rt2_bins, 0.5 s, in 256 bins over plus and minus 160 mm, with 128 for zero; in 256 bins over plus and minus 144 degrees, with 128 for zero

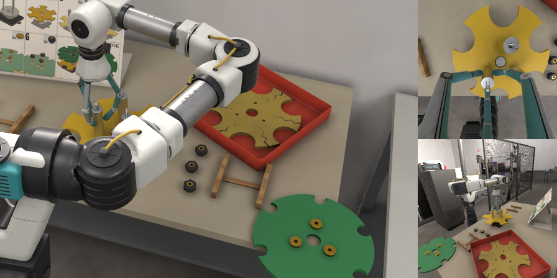R 459 -51 131, -1 0 -100, -61 -79 0, 26, tips 0 -19 199, 17 10 199, -17 10 199. Base. Camera -632 -438 1140, 73 6 -68, 14 -99 7

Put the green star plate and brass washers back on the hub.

0 128 128 130 128 128 128 192 128 121 129 134 131 129 123 131 129 128 128 128
